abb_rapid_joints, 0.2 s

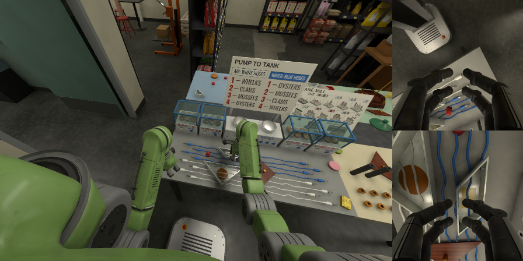R joints -11 11 20 76 129 136 137, 535 -103 914, 0 0 -100, 100 5 0, 16, tips 18 -16 146, 18 16 147, -18 16 147, -18 -16 147. L joints 1 -55 75 99 105 165 -16, 333 211 1022, 0 0 -100, 51 86 0, 16, tips 19 16 147, 18 -16 146, -18 -16 146, -18 16 146. Torso joints 817. Base. Camera 119 32 1656, 58 14 -80, 24 -97 1
T_ROB_R: MoveAbsJ [-11.0,11.1,19.9,76.1,129.3,135.7,137.5], vmax, fine, tool0;
T_ROB_R: g_MoveTo 15.8;
T_ROB_R: Set_thumb [18.5,-15.8,146.4];
T_ROB_R: Set_index [18.4,16.0,147.0];
T_ROB_R: Set_middle [-18.4,15.6,146.9];
T_ROB_R: Set_ring [-18.4,-16.3,146.9];
T_ROB_L: MoveAbsJ [0.8,-54.7,75.2,98.6,104.7,164.8,-16.4], vmax, fine, tool0;
T_ROB_L: g_MoveTo 15.8;
T_ROB_L: Set_thumb [18.5,16.1,146.7];
T_ROB_L: Set_index [18.4,-15.7,146.3];
T_ROB_L: Set_middle [-18.4,-16.0,146.0];
T_ROB_L: Set_ring [-18.4,15.5,146.3];
Set_torso [816.7];
Set_base [0.0,0.0,0.0];

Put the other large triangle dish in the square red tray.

T_ROB_R: MoveAbsJ [-11.1,12.0,17.2,75.4,132.5,131.1,140.7], vmax, fine, tool0;
T_ROB_R: Set_index [18.4,16.1,146.9];
T_ROB_R: Set_middle [-18.4,15.7,146.9];
T_ROB_R: Set_ring [-18.4,-16.4,146.9];
T_ROB_L: MoveAbsJ [0.9,-54.6,75.0,98.6,104.8,164.7,-16.4], vmax, fine, tool0;
T_ROB_L: g_MoveTo 15.9;
T_ROB_L: Set_thumb [18.5,16.4,146.0];
T_ROB_L: Set_index [18.4,-15.9,146.4];
T_ROB_L: Set_middle [-18.4,-16.8,146.0];
T_ROB_L: Set_ring [-18.4,16.5,146.1];
Set_base [0.1,0.0,0.0];
